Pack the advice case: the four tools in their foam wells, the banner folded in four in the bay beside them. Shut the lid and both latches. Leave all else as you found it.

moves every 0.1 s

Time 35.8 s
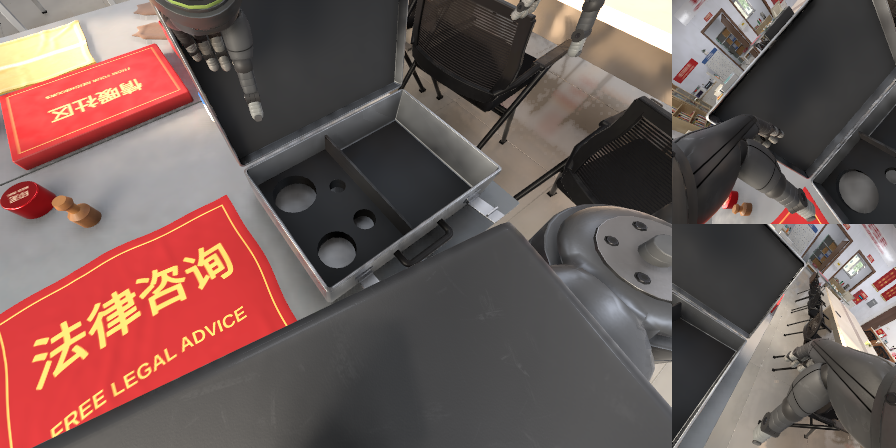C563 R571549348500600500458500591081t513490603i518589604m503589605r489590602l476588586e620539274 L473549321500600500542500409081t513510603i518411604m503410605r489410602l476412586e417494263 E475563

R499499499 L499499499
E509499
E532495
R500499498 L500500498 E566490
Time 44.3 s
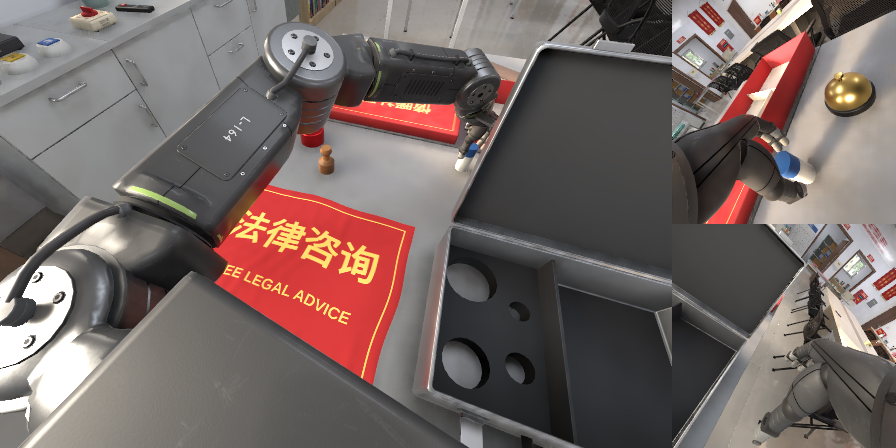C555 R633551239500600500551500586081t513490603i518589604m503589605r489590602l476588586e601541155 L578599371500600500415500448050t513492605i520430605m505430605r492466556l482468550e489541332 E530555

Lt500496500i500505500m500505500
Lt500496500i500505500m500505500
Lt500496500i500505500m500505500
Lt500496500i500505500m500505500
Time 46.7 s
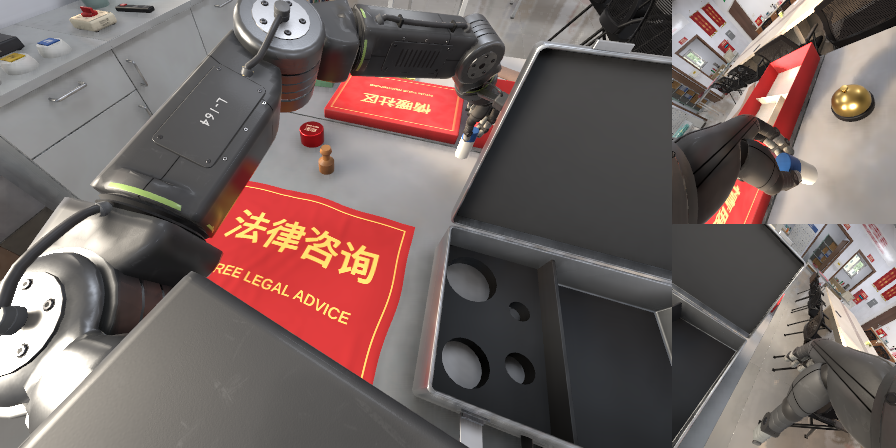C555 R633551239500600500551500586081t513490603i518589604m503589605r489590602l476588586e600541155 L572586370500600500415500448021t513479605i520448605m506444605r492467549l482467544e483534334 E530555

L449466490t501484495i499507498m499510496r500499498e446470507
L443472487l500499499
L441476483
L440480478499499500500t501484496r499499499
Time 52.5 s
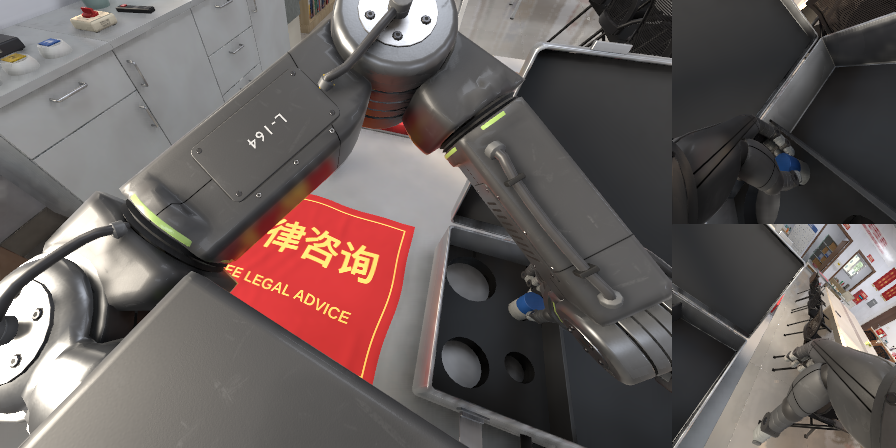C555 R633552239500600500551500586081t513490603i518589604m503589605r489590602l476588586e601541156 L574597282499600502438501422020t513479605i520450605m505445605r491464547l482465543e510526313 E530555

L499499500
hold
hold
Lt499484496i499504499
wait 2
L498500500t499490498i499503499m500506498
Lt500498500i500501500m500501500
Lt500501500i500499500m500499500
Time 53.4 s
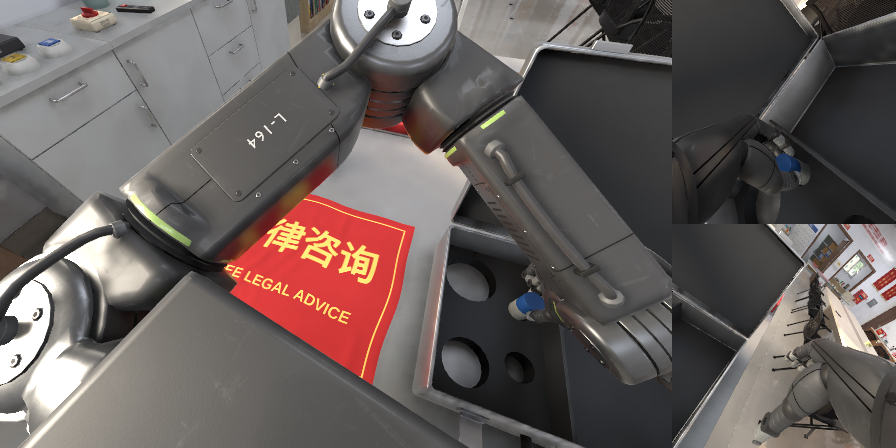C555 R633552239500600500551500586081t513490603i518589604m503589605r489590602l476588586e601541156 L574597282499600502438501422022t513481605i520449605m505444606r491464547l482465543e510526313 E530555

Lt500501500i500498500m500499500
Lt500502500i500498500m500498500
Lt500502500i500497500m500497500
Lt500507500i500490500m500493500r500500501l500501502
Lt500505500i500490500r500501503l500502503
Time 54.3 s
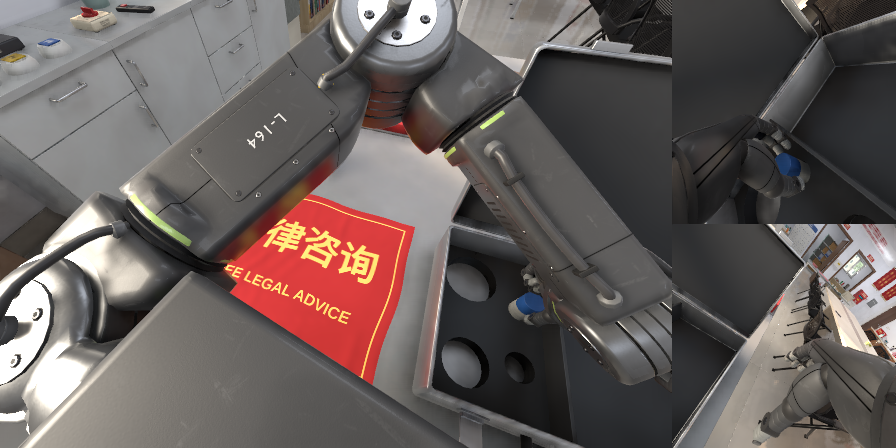C555 R633552239500600500551500586081t513490603i518589604m503589605r489590602l476588586e601541156 L574597282499600502438501422038t513486605i520436605m505436606r492466553l481467549e510526313 E530555

Lr500500502
Ll501500501
Lr500500502
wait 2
L499489499
L498477499e494484498
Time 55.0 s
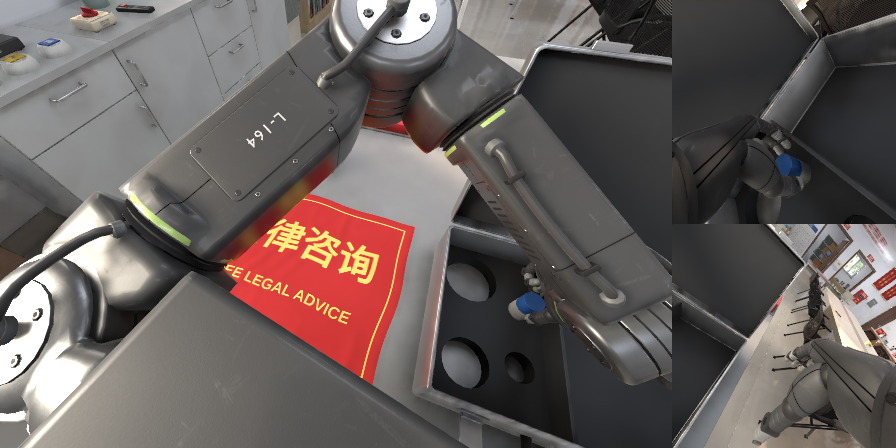C555 R633552239500600500551500586081t513490603i518589604m503589605r489590602l476588586e601541156 L574595282499600502438501422037t512486605i520436605m506436606r492466555l482467550e510526313 E530555

L495462501499502500500e487475500
L490452503499504499500e478470505
L480450508498507499500e466469513
L469455514498509499500e455462513
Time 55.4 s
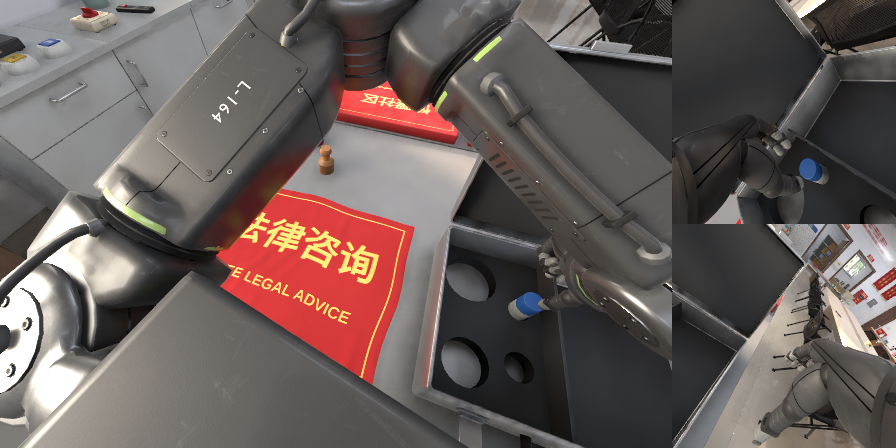C555 R633552239500600500551500586081t513490603i518589604m503589605r489590602l476588586e601541156 L570582283499600501434500425037t512486605i520436605m506436606r492466555l482467550e503517315 E530555

L459466521499510499500e444456511
L452476526499510500500e437455507
L449484530499510500500e433467511
L448489533499509500500e431483517
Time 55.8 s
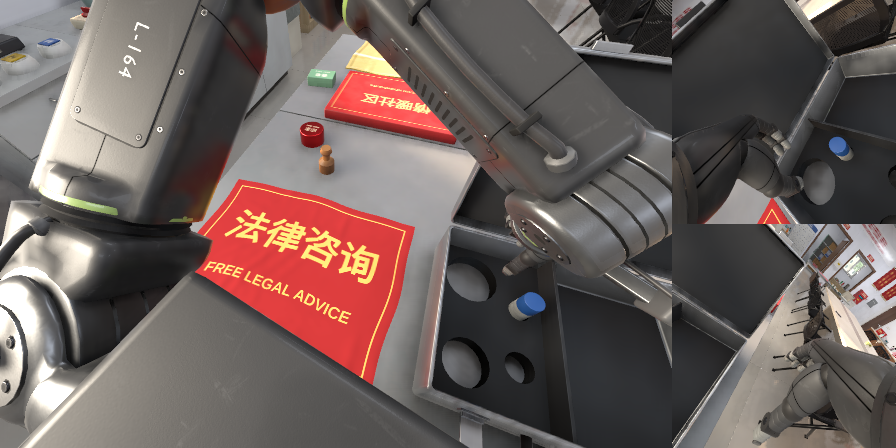C555 R633552239500600500551500586081t513490603i518589604m503589605r489590602l476588586e601541156 L557574292501600500426500433037t512486605i520436605m506436606r492466555l482467550e485504319 E530555

L446493535500509501500e429497522
L446496537500508501500e427507522
L447498539500509501500e425519523
L450499541500509501500e424526520
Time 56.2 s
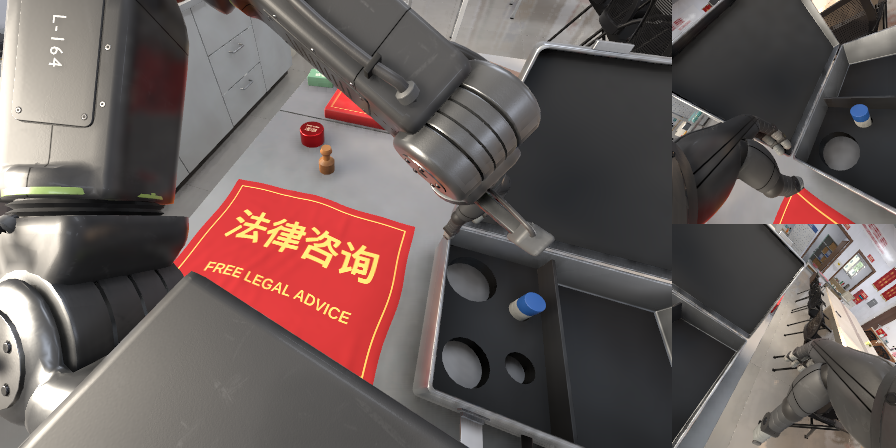C555 R633552239500600500551500586081t513490603i518589604m503589605r489590602l476588586e601541156 L541572303501600500420500440037t512486605i520436605m506436606r492466555l482467550e462504326 E530555

L456500545500510501500e427531516
L463502548500510501500e433531510
L472503552500510500500e444530505
L480504556500510500500
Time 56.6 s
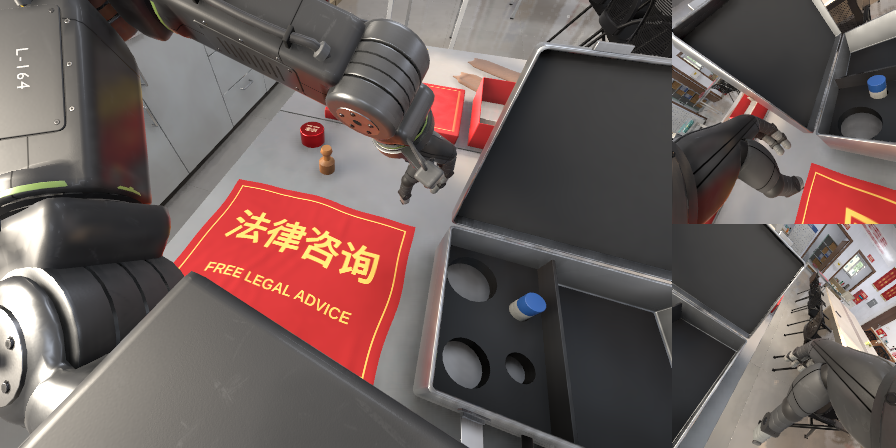C555 R634552239500600500551500586081t513490603i518589604m503589605r489590602l476588586e601541156 L530573319500600499414500450037t512486605i520436605m506436606r492466555l482467550e440514330 E530555

L487505560501509500500
L493506562501509500500
L498507563501508500500
L503506561501508500500
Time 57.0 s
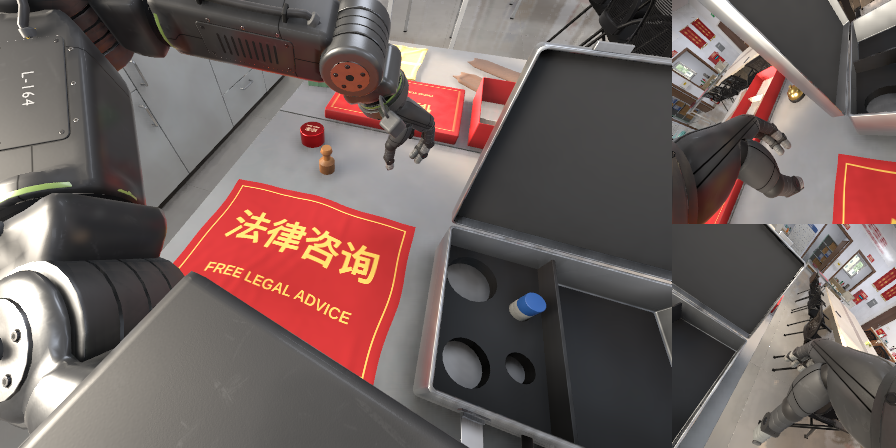C555 R634552239500600500551500586081t513490603i518589604m503589605r489590602l476588586e601541156 L528575338500600499409500458037t512486605i520436605m506436606r492466555l482467550e432522331 E530555

L504505550501506500500e506510506
L504504537501505500500e507506505
L503502522e506503503
L501501511e503501501
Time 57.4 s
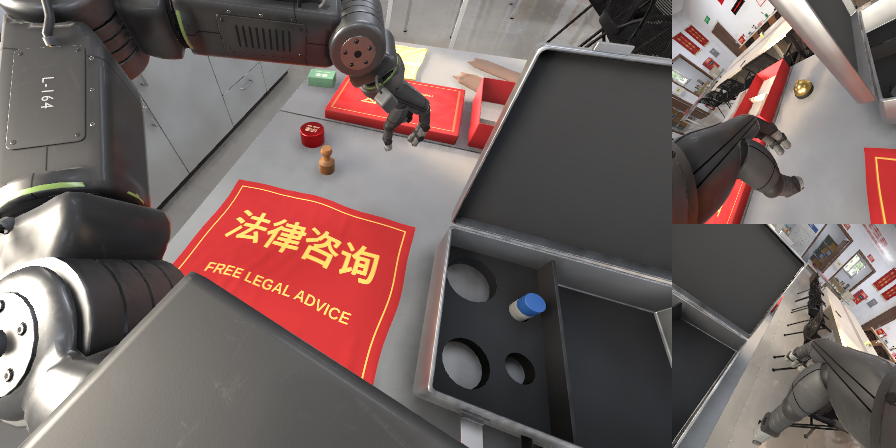C555 R633552239500600500551500586081t513490603i518589604m503589605r489590602l476588586e601541155 L530576350500600499407499463037t512486605i520436605m506436606r492466555l482467550e434525333 E530555

hold
hold
hold
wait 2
L497499500 B500500498
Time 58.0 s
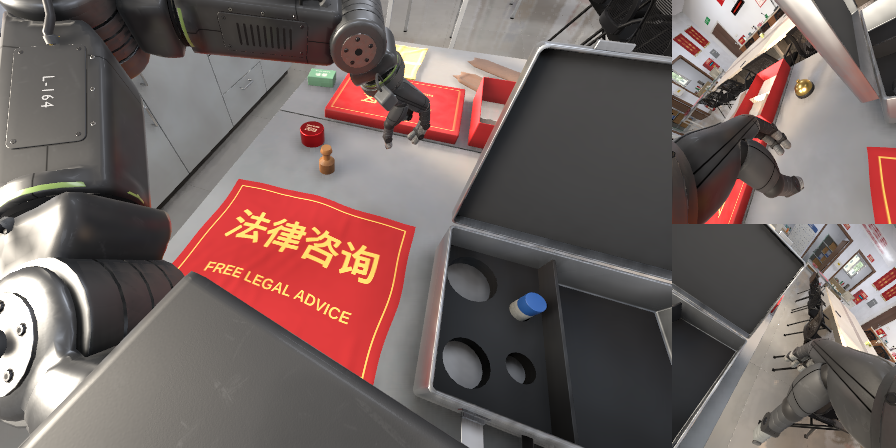C555 R633551239500600500551500586081t513490603i518589604m503589605r489590602l476588586e601541156 L530576351500600500407500463037t512486605i520436605m506436606r492466555l482467550e434525333 E530555

L495499500500499500500 B500500496
L492499501 B500500494
L490500502500498500500 B500500492
L488500502500497500500 B500500490
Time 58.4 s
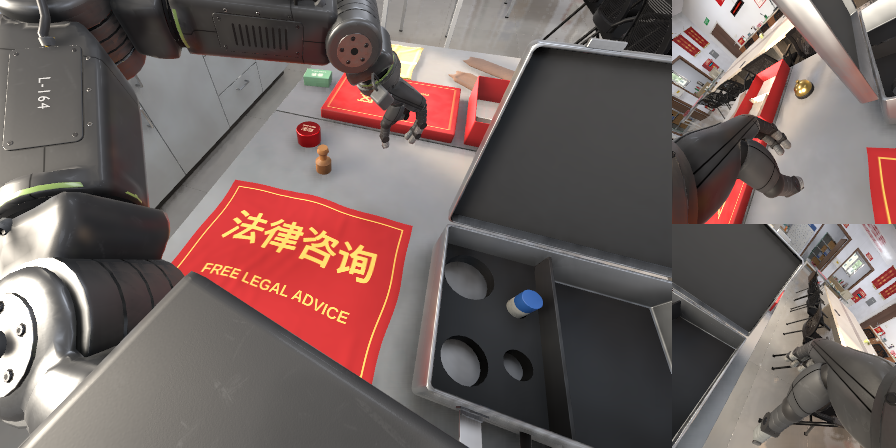C555 R633551239500600500551500586081t513490603i518589604m503589605r489590602l476588586e601541156 L528576351500600500407500462037t512486605i520436605m506436606r492466555l482467550e433525332 E530555

L486500503500497500500 B500500488
L484499503500496500500 B500500487
L482499503500496500500 B500500485
L479499504500496500500 B500500484
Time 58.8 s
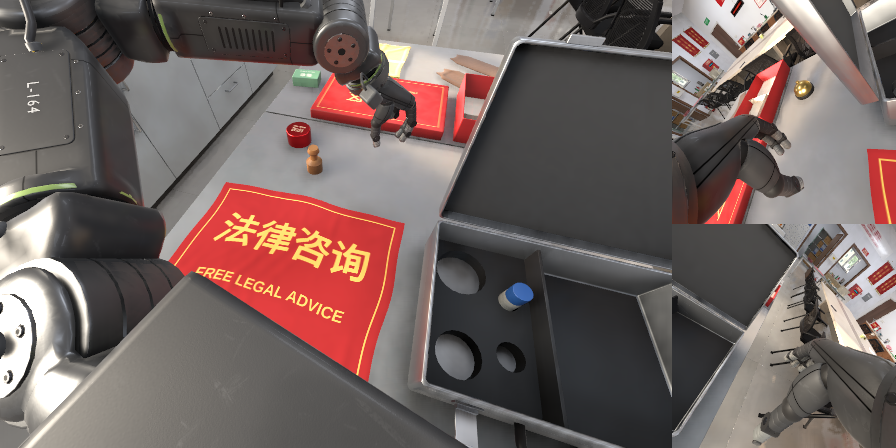C555 R633551239500600500551500586081t513490603i518589604m503589605r489590602l476588586e601541156 L524576352500600500409500459037t512486605i520436605m506436606r492466555l482467550e429526331 E530555

L477500504500496500500 B500500482
L475500504500495500500 B500500481
L474500504500494500500 B500500479
L473499504500494500500 B500500478
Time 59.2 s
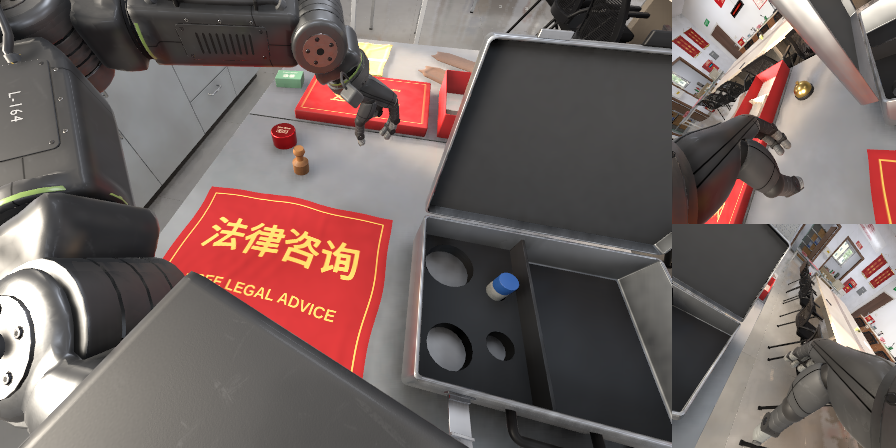C555 R633551239500600500551500586081t513490603i518589604m503589605r489590602l476588586e601541156 L517576354500600500411500454037t512486605i520436605m506436606r492466555l482467550e422529329 E530555

L472499503500494500500 B500500477
L470499503500494500500e478506488 B500500477
L469500502500494500500 B500500477
L469500502500493500500 B500500476
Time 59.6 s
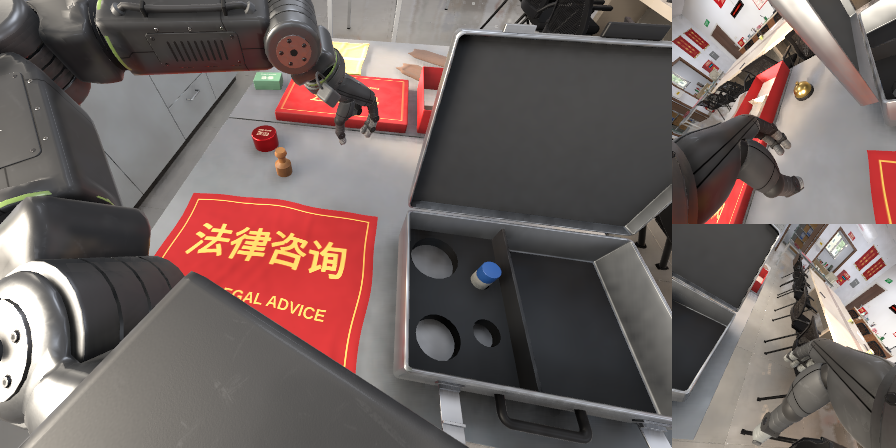C555 R633551239500600500551500586081t513490603i518589604m503589605r489590602l476588586e601541156 L508576355500600500414500448037t512486605i520436605m506436606r492466555l482467550e414531325 E530555

L469500502500493500500 B500500475
L469500502500493500500 B500500475
L468500501499494501500 B500500476
L469499500499494501500 B500500476
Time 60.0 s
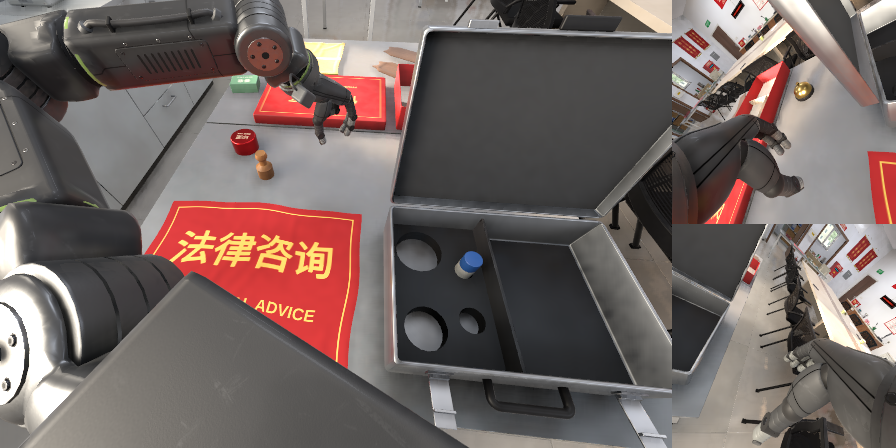C555 R634552239500600500551500586081t513490603i518589604m503589605r489590602l476588586e601541156 L498576356501600500419501442037t512486605i520436605m506436606r492466555l482467550e407536321 E530555

L469499499500494501500 B500500477
L470500499500494500500 B500500477
L471500499500494500500 B500500478
L472500498500494500500 B500500479
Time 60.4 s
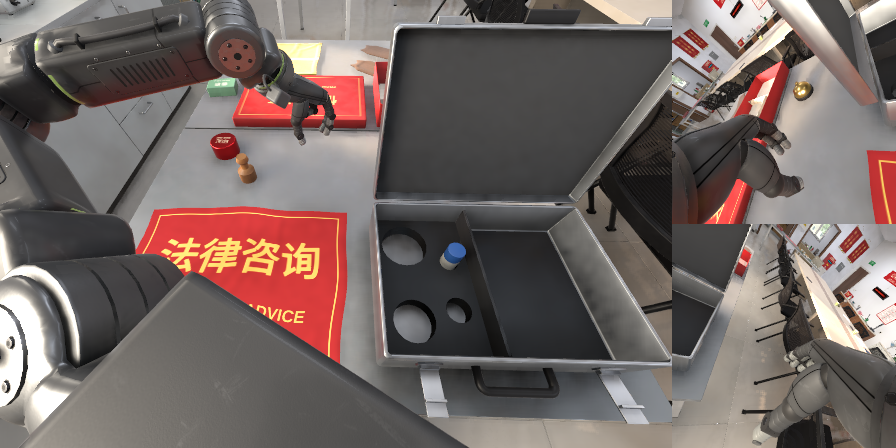C555 R634552239500600500551500586081t513490603i518589604m503589605r489590602l476588586e601541156 L489576356500600500423500437037t512486605i520436605m506436606r492466555l482467550e400541315 E530555

L474499498500494500500 B500500480
L475499498500494500500 B500500481
L477499497500495500500 B500500483
L478500497500496501500 B500500484
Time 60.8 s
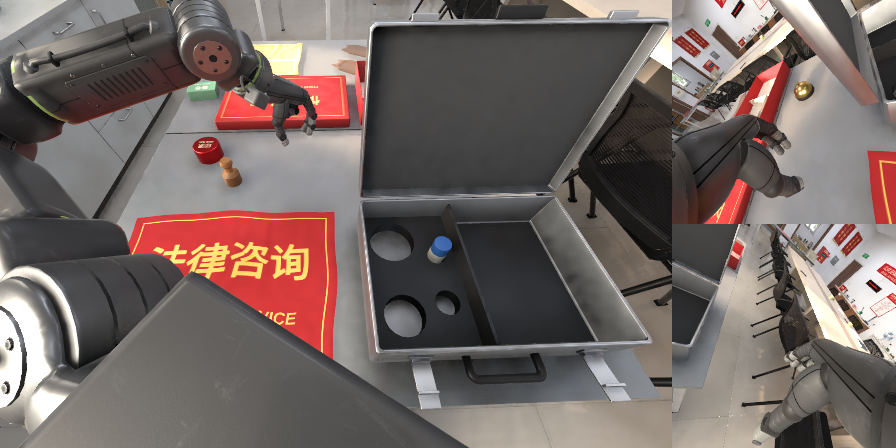C555 R634552239500600500551500586081t513490603i518589604m503589605r489590602l476588586e601541156 L481576355501600500427500432037t512486605i520436605m506436606r492466555l482467550e396546310 E530555

L480500497500496501500 B500500486
L482500497 B500500487
L485499497500497500500 B500500489
L487499497500497500500 B500500491
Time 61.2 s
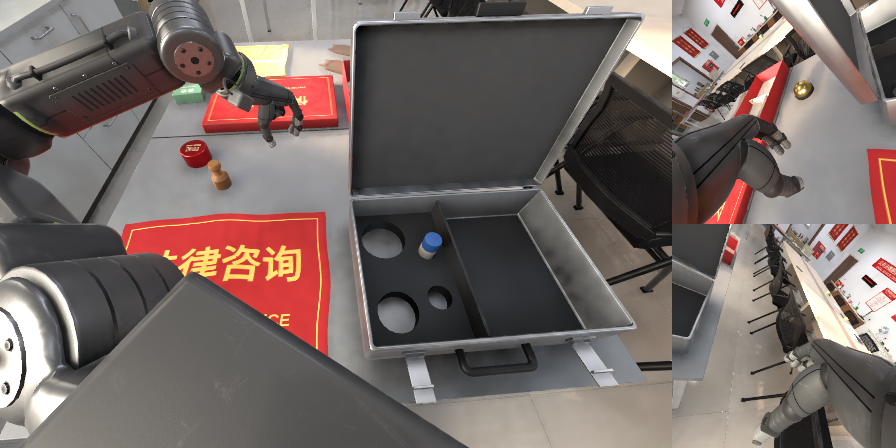C555 R634552239500600500551500586081t513490603i518589604m503589605r489590602l476588586e601541156 L475576355500600500429500429037t512486605i520436605m506436606r492466555l482467550e393549306 E530555

L490499498 B500500493
L492500499500498500500 B500500495
L495500499
hold
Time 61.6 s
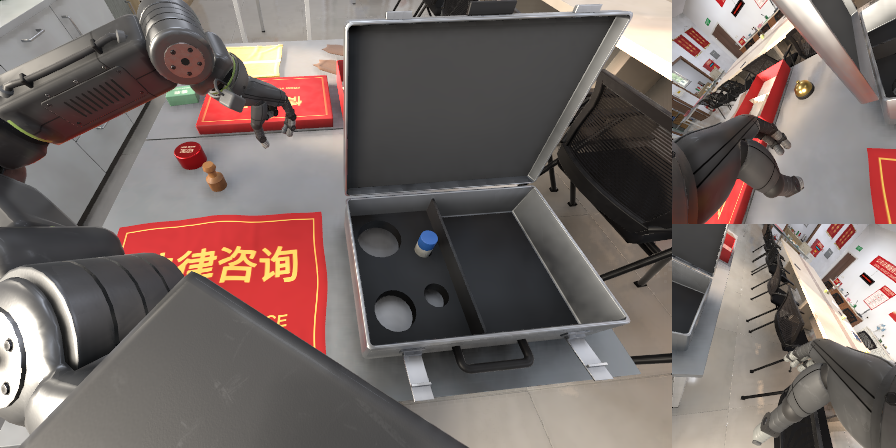C555 R634552239500600500551500586081t513490603i518589604m503589605r489590602l476588586e601541156 L473576354500600500431500428037t512486605i520436605m506436606r492466555l482467550e391551305 E530555

hold
hold
L505500508500502500500
L511501518500505500500
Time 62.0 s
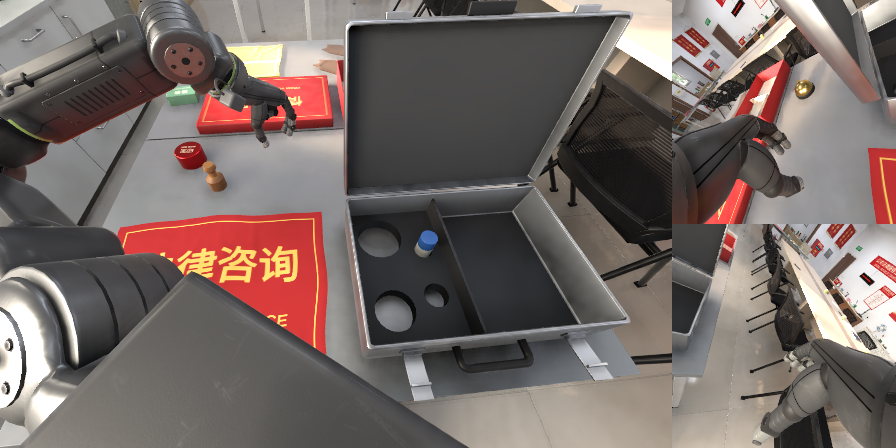C555 R634551239500600500551500586081t513490603i518589604m503589605r489590602l476588586e601541156 L473576356500600500430500428037t512486605i520436605m506436606r492466555l482467550e392551305 E530555

L520503530500509500500
L527505538500512500500
L533506541500514499500
L538507541501514499500
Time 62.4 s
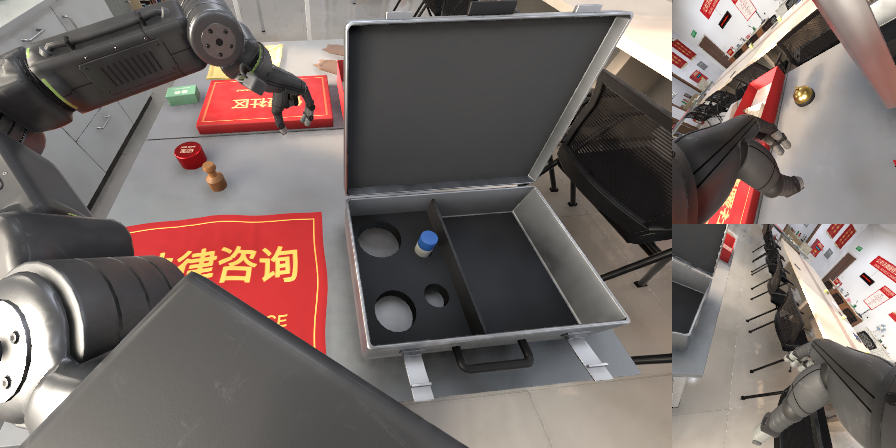C555 R634552239500600500551500586081t513490603i518589604m503589605r489590602l476588586e601541156 L482578367500600499422499438037t512486605i520436605m506436606r492466555l482467550e398544313 E530555

L542508539501514499500
L545509536501514499500e546478536
L548509533501514499500e549481534
L550509530501513499500
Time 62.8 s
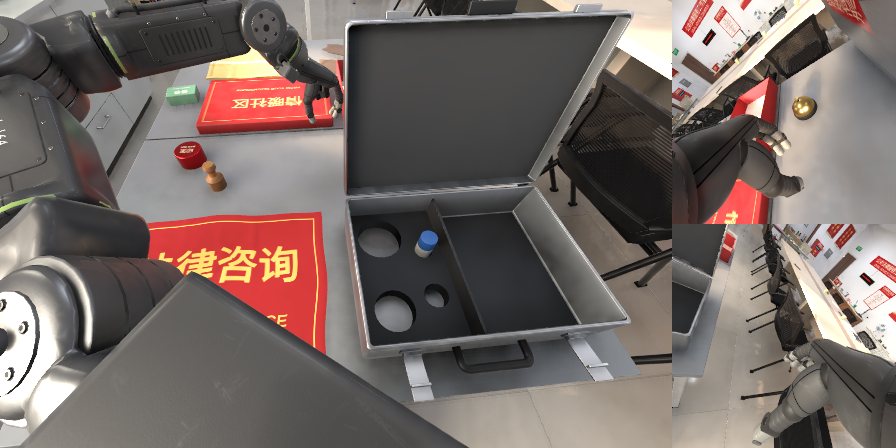C555 R634551239500600500551500586081t513490603i518589604m503589605r489590602l476588586e601541156 L496581378500600498413499451037t512486605i520436605m506436606r492466555l482467550e412536325 E530555

L552508527501513499500
L554508523501513499500
L555509517502513499500
L555510511501512499500
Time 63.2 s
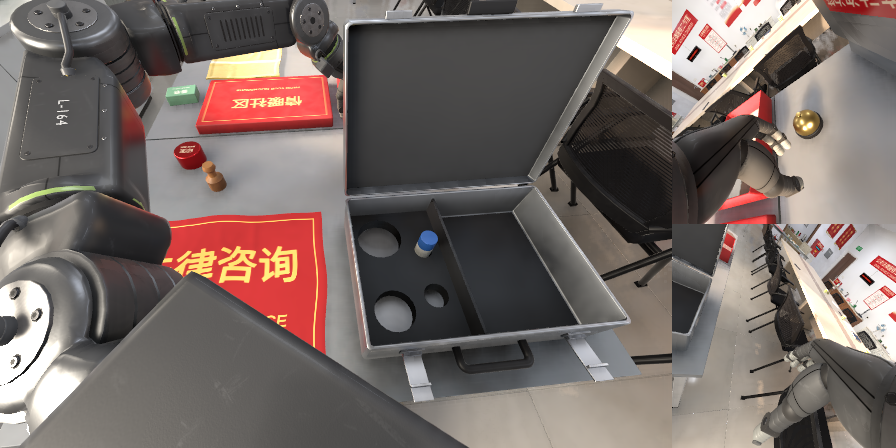C555 R633551239500600500551500586081t513490603i518589604m503589605r489590602l476588586e601541155 L513583385500600499407500463037t512486605i520436605m506436606r492466555l482467550e429535334 E530555

L556512507501510499500
L557513504501507500500e556505514
L558514502501506500500e556506510
L557514500501505500500e556507507
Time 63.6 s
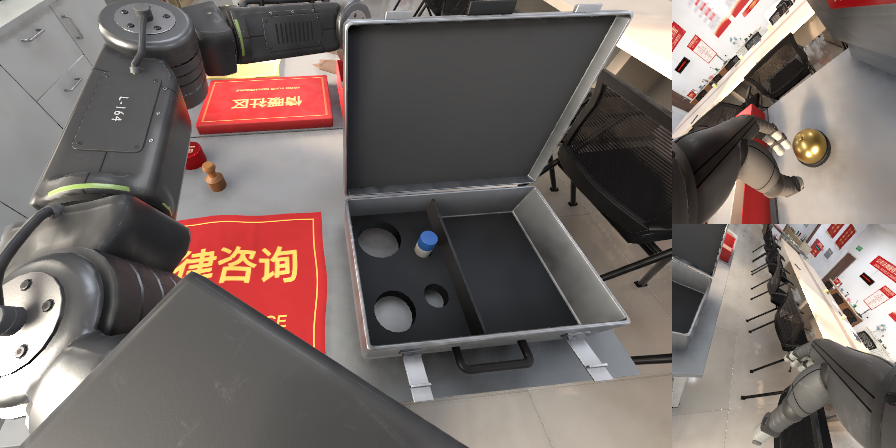C555 R633552239500600500551500586081t513490603i518589604m503589605r489590602l476588586e601541155 L528587387500600499404499471037t512486605i520436605m506436606r492466555l482467550e446537338 E530555

L548512499501504499500
L536509498501503499500
L521505498
hold
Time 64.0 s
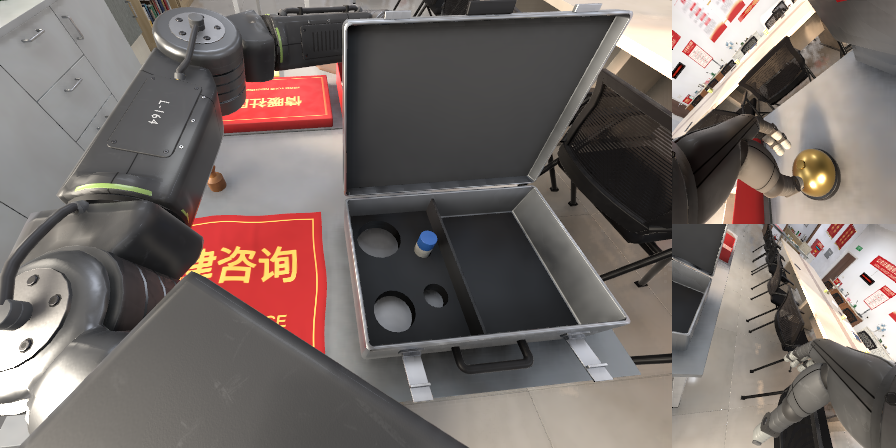C555 R633552239500600500551500586081t513490603i518589604m503589605r489590602l476588586e601541155 L542591387500600499403500475037t512486605i520436605m506436606r492466555l482467550e458539339 E530555

hold
hold
hold
L499500500t500496500i500503500m500503500
L499502500t500495499i500502500m500502499
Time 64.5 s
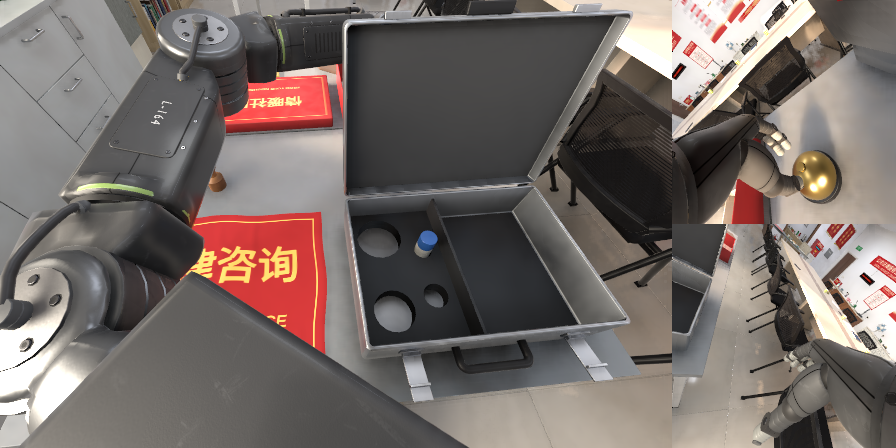C555 R633552239500600500551500586081t513490603i518589604m503589605r489590602l476588586e601541155 L542591387500600500403500475034t512484605i520438605m506437606r492466555l482467550e459539339 E530555

L499504500t501490498i500504500m500505499r500500498l500500499
L500506499t500498500i500501500m500501500r500500501l500501500
L500507499t500502500r500500501
L500507499r500500501
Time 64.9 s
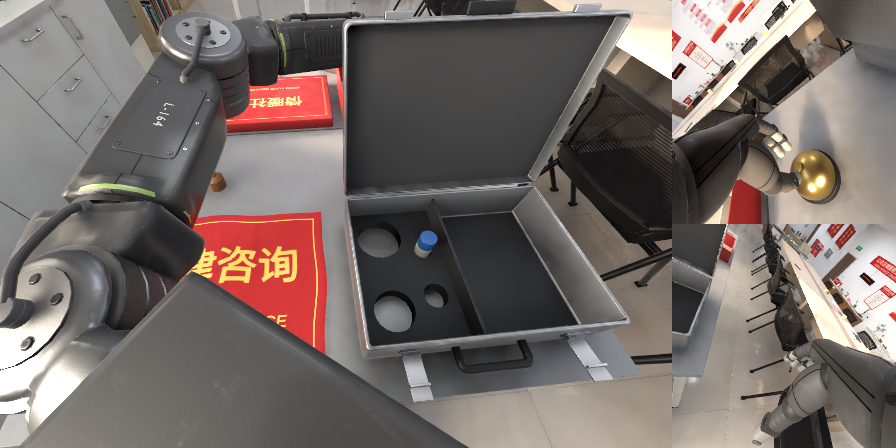C555 R633552239500600500551500586081t513490603i518589604m503589605r489590602l476588586e601541155 L542593387500600500403500475028t513480604i520439605m506439605r492466555l482467550e460540339 E530555

L500507499t500502500
L500507500
L500507500
L500507500
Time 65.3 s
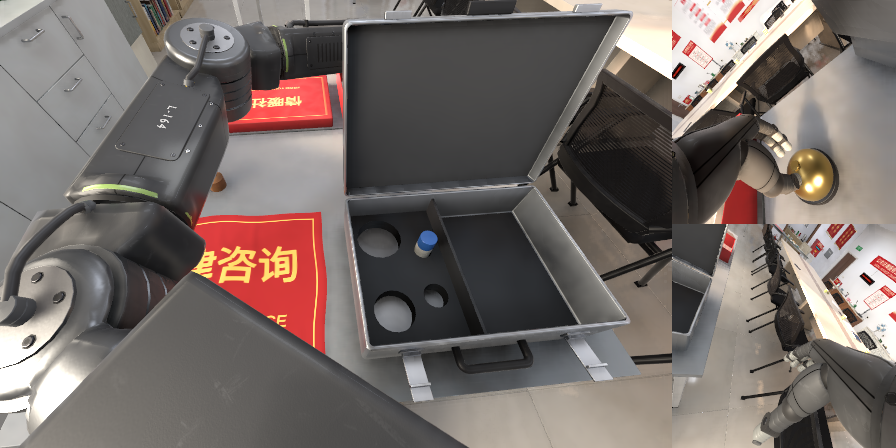C555 R633552239500600500551500586081t513490603i518589604m503589605r489590602l476588586e601541155 L543595387500600500403500475030t513482604i520439605m506439605r492466556l482468550e460542340 E530555

L499507499
L499508499
L499508499
L500508500
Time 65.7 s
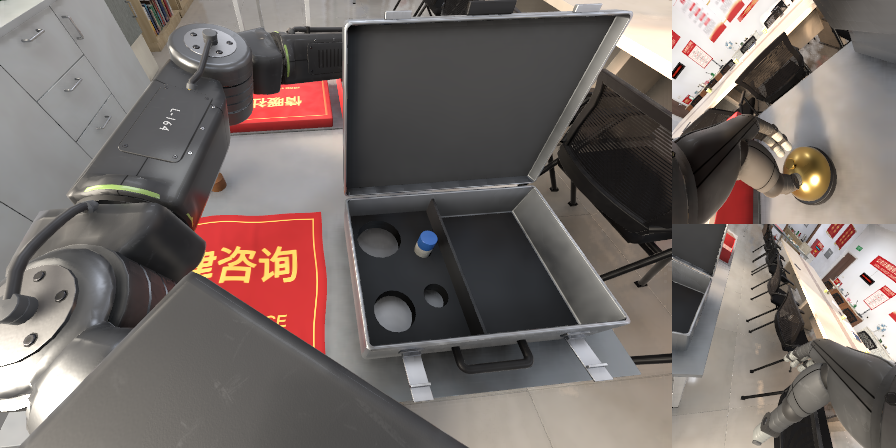C555 R633552239500600500551500586081t513490603i518589604m503589605r489590602l476588586e601541155 L543598387500600500403500475030t513482604i520439605m506439605r492466556l482468550e460543340 E530555

L501507500
L501505500
hold
hold
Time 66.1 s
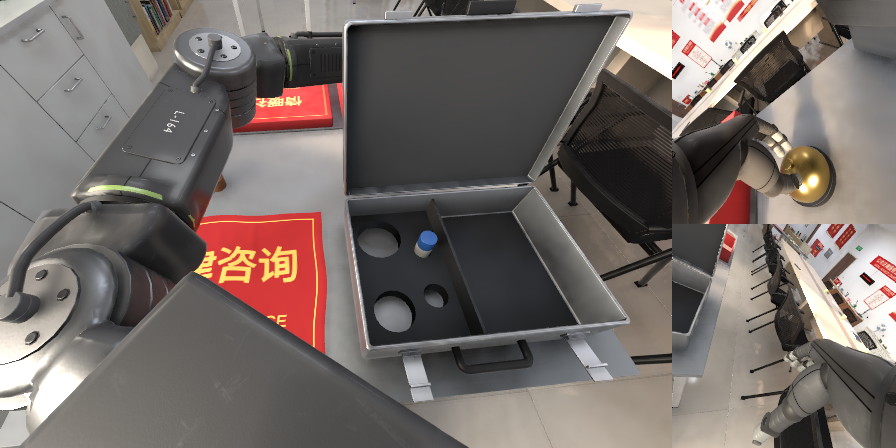C555 R633552239500600500551500586081t513490603i518589604m503589605r489590602l476588586e601541155 L543600387500600500403500475030t513482604i520439605m506439605r492466556l482468550e461544340 E530555

hold
Lm500501500
Lt500496500i500505500m500505500
hold
Lt500496500i500505500m500505500
Lt500496500i500505500m500505500
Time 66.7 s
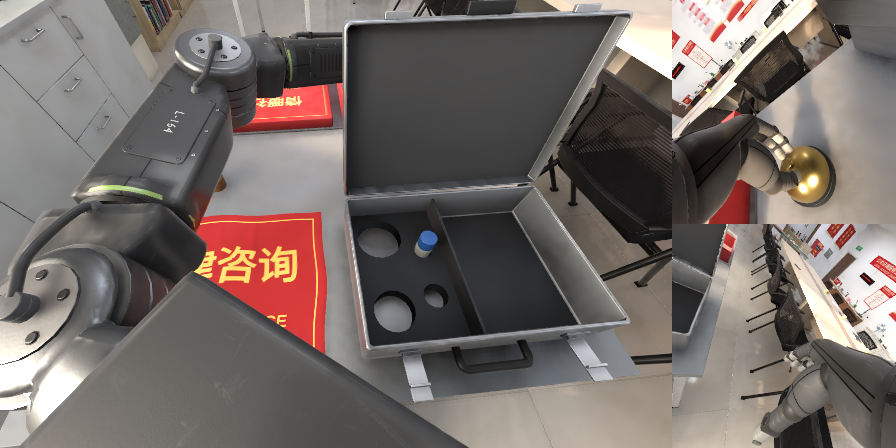C555 R633552239500600500551500586081t513490603i518589604m503589605r489590602l476588586e601541155 L543600387500600500403500475022t513478604i520444605m506444605r492466556l482468550e461544340 E530555

Li500505500m500505500
Lt500497500i500505500m500505500
Lt500496500i500505500m500505500
Lt500496500i500505500m500505500
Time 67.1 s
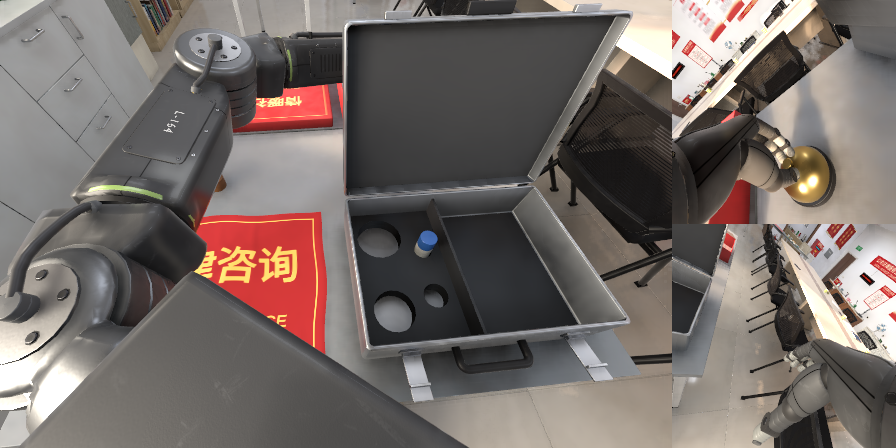C555 R633552239500600500551500586081t513490603i518589604m503589605r489590602l476588586e601541155 L543600387500600500403500475012t513475604i520450605m506450605r492466556l482468550e461544340 E530555

Lt500501500i500505500m500506500
Li500506500m500506500
Lt500498500m500502500
Lt501488497i499503498m499503498r500500499
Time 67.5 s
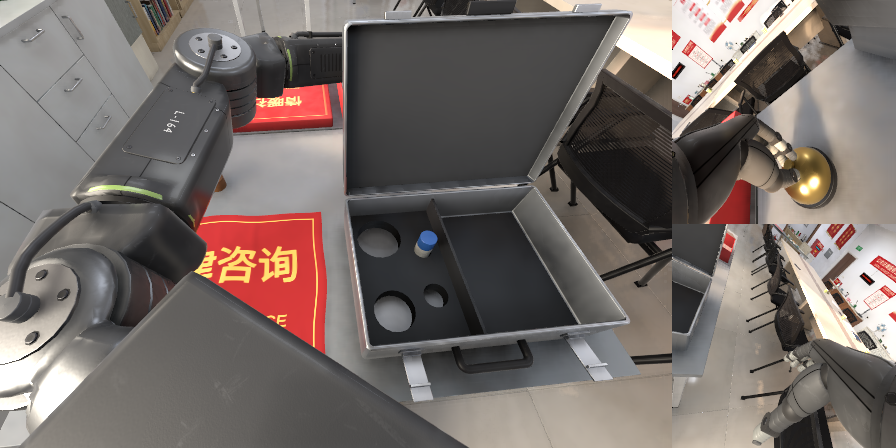C555 R633552239500600500551500586081t513490603i518589604m503589605r489590602l476588586e601541155 L544600387500600500403500475009t513477605i520455606m506455606r492466556l482468550e461544340 E530555

Lt502480494i498505497m499506496r500500497l501499498
Lt502476491i498507496m499509495
L499500500t501482493i498506497m499507496l501500498
Lt500486495i499504498m500506497r500500498l500500498
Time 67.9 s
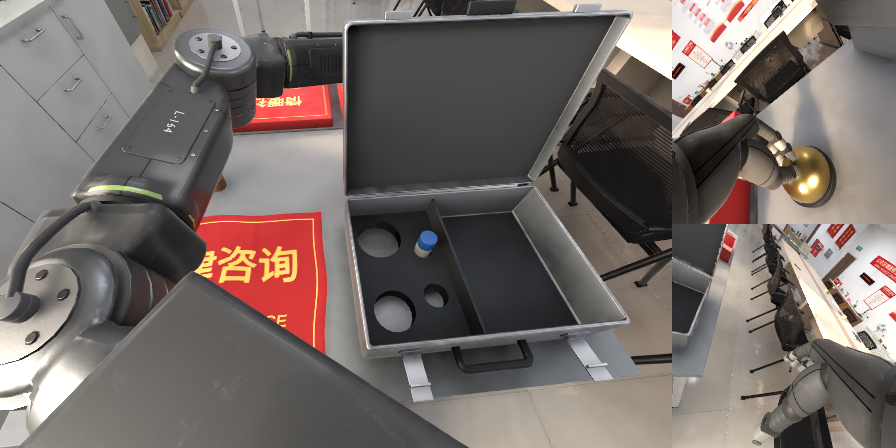C555 R633552239500600500551500586081t513490603i518589604m503589605r489590602l476588586e601541155 L544600387501600500403500475004t513472604i520457605m505455605r492466553l482467548e461544340 E530555

Lr500500498
L498495500r500500498l500500498
L497487501m499505498r500500498
L491481501500499500500r500500498l500499498
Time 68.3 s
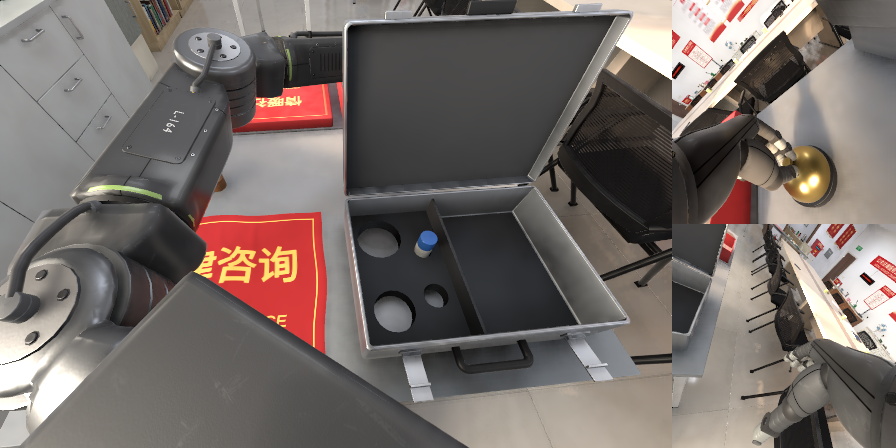C555 R633552239500600500551500586081t513490603i518589604m503589605r489590602l476588586e601541155 L543599387500600500403500475005t513472604i520456605m506454605r492467551l482467545e461544340 E530555

L481477501500498500500e482485498
L471480500500497500500e473485498
L463485499500497500500t500485495i498506498m500507497r500499498l500499499e465488497
L459491498500497500500t500483494i498507497m500508496e463492497
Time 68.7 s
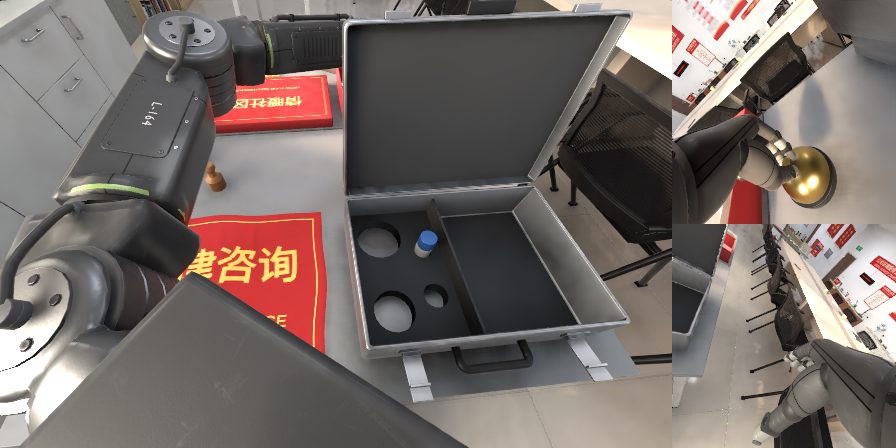C555 R633552239500600500551500586081t513490603i518589604m503589605r489590602l476588586e601541155 L536593388500600500404500472004t513472604i520456605m505454605r492466549l482466544e453540339 E530555

L456494498500497500500t501481493i498508496m499509496l500499499e460495495
L455496498499497500500r500499499e462496494
L456495496499496500500t500481493
L456495494499495500500t500482493
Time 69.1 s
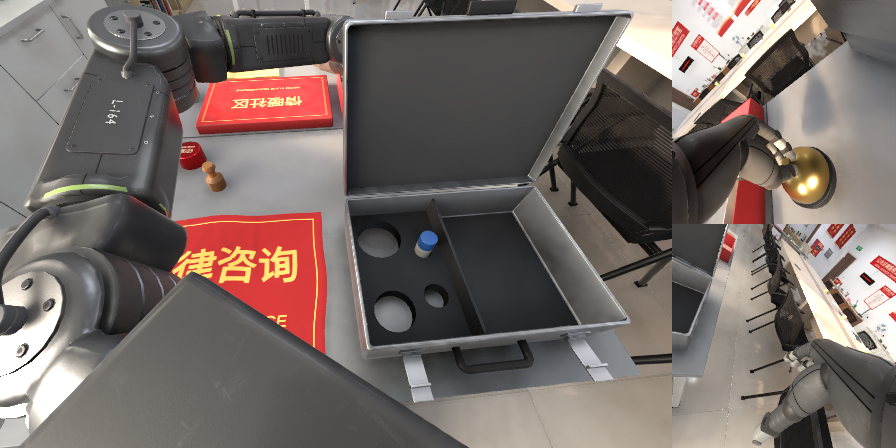C555 R633552239500600500551500586081t513490603i518589604m503589605r489590602l476588586e601541155 L523591387501600500405501469003t513471604i520456604m504454605r492465547l482465543e441538338 E530555

L457495493500493500500
L457496490500492500500t502482492i498507497m501509495r499499500
L458497488500491500500
L459498485499491500500
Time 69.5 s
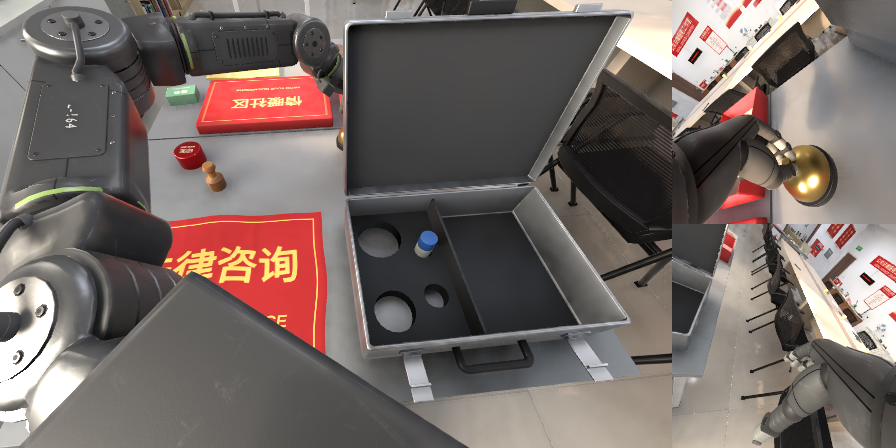C555 R633551239500600500551500586081t513490603i518589604m503589605r489590602l476588586e601541155 L509590385501600500408501461003t515471604i520456604m505454605r491464547l482465543e427537333 E530555

L460498483499491500500
L461498481499490500500
L461498479500490501500
L462497478500490501500t499482493m499510495
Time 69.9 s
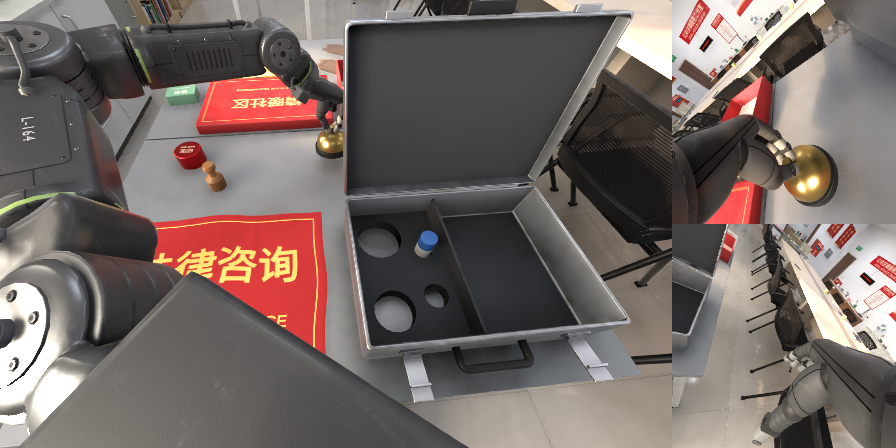C555 R633551239500600500551500586081t513490603i518589604m503589605r489590602l476588586e601541155 L497590379501600500413501452003t515471604i520456604m506454605r491464547l482465543e415539327 E530555

L462497476500490500500
L464497474499490500500
L466497471499490500500
L470497468499490500500
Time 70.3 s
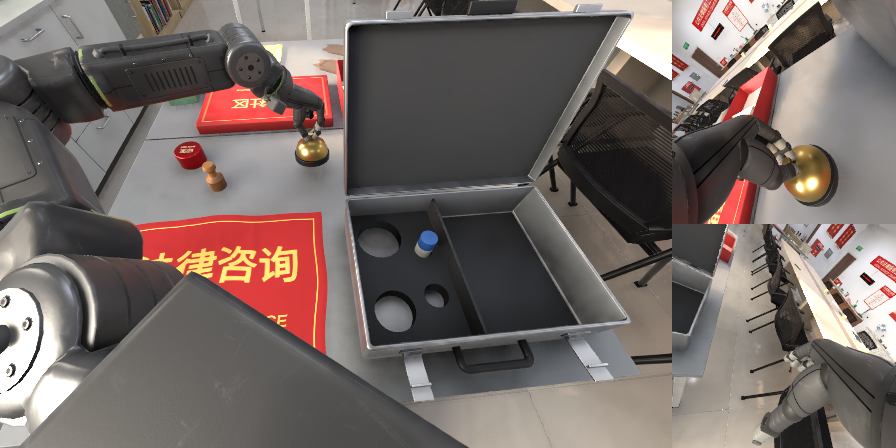C555 R634551239500600500551500586081t513490603i518589604m503589605r489590602l476588586e601541155 L485589372501600500418501442004t514471604i519456604m506454605r491464547l482465543e403543318 E530555

L473496467500491501500
L475496465500491501500
L475496464499491501500
L479497467499492500500
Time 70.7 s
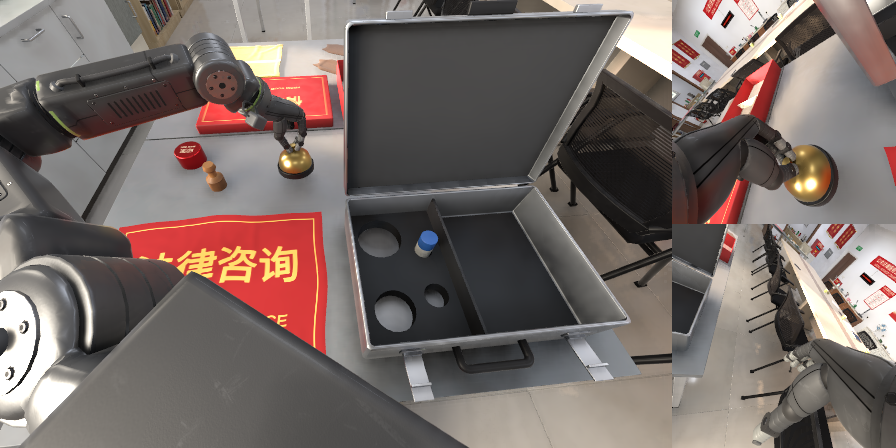C555 R634551239500600500551500586081t513490603i518589604m503589605r489590602l476588586e601541156 L477589361501600500425501434004t514471604i519456604m506454605r491464547l482465543e394549309 E530555

L484497473499494500500
L489498482500496500500
hold
hold
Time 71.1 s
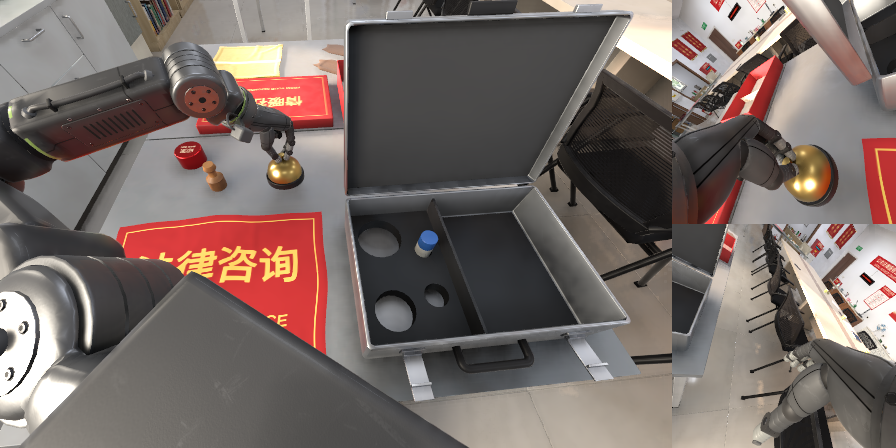C555 R634551239500600500551500586081t513490603i518589604m503589605r489590602l476588586e601541156 L473588355501600500429501430004t514471604i519456604m506454605r491464547l482465543e390552303 E530555

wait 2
L500499499
hold
L501499499
L502499499 B500501501
L504499500500501500500 B499501503
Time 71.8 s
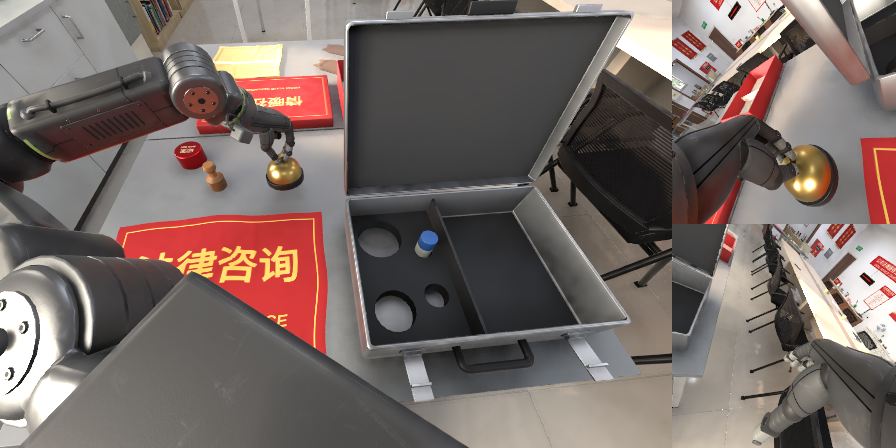C555 R634552239500600500551500586081t513490603i518589604m503589605r489590602l476588586e601541156 L473588354501600500429501430004t514471604i519456604m506454605r491464547l482465543e390552303 E530555

L507499501 B498501505
L509499501500502500500 B498502506
L513499501 B498503507
L515499502500502500500 B497503509
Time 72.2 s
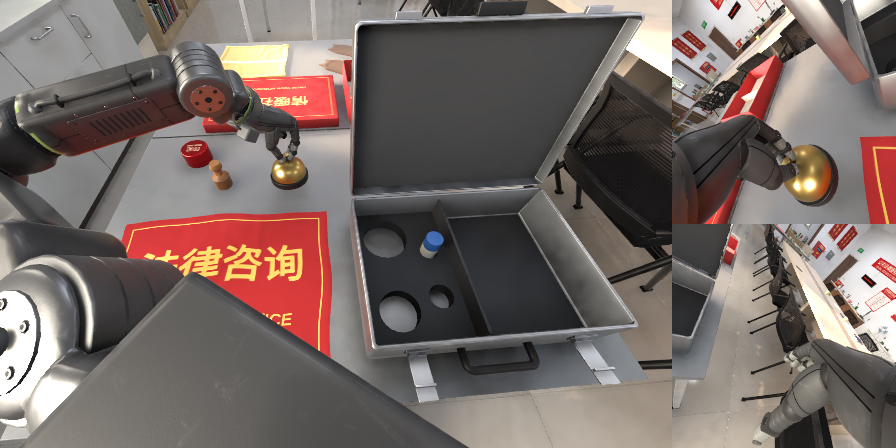C555 R634552239500600500551500586081t513490603i518589604m503589605r489590602l476588586e601541156 L476588355501600500428500431004t514471604i519456604m506454605r491464547l482465543e392551305 E530555

L518499502500503500500 B497504511
L520499501500503500500 B497504512
L523499502500503500500 B496504513
L526499502500504500500e517484519 B495505514
